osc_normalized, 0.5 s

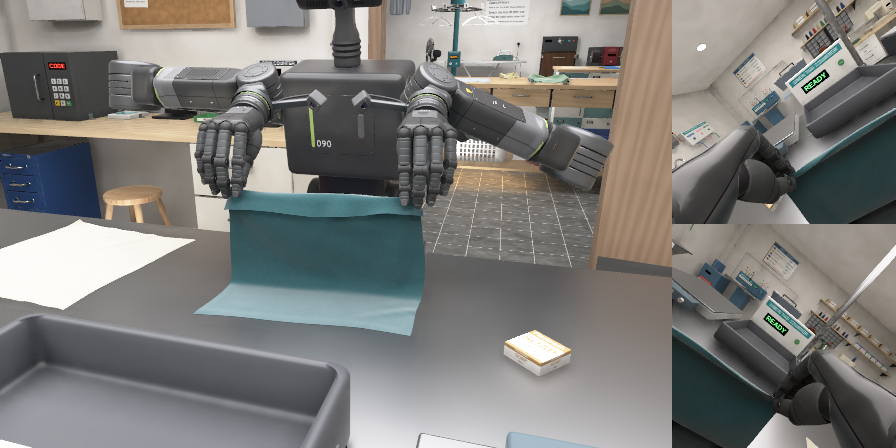R 612 -6 143, 49 6 -87, 86 10 50, 0, tips 15 40 125, 21 53 126, 4 49 126, -13 47 122, -28 49 109. L 587 238 143, 49 5 -87, -86 -11 -49, 0, tips 15 -38 126, 21 -50 126, 4 -47 126, -12 -47 122, -28 -48 109. Camera 1257 343 340, -90 -28 -33, -29 96 -1

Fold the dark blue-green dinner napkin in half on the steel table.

[-0.144, -0.019, -0.194, 0.005, -0.016, -0.001, 1.00, 0.000, 0.000, 0.000, 0.000, 0.000, 0.000, 0.000, 0.000, 0.000, 0.000, 0.000, 0.000, 0.000, 0.000, 0.000, -0.147, -0.017, -0.191, 0.003, -0.011, -0.001, 1.00, 0.000, 0.000, 0.000, 0.000, 0.000, 0.000, 0.000, 0.000, 0.000, 0.000, 0.000, 0.000, 0.000, 0.000, 0.000]
